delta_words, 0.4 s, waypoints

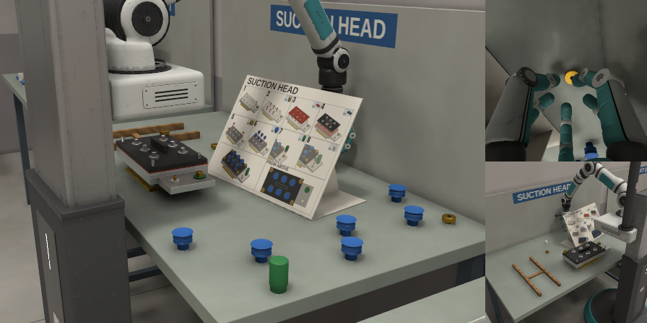R 246 461 1521, 0 100 0, 75 0 -66, 44, tips 0 -27 146, 26 -8 146, 21 29 146, -16 22 146, -26 -8 146. Base. Camera 526, 0 31 95, 100 0 0

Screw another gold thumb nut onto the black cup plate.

R right 5 down 20 away 5 tipaway 0 close 1t500498500i503499500m497495500r499501501l497500500 B501499500
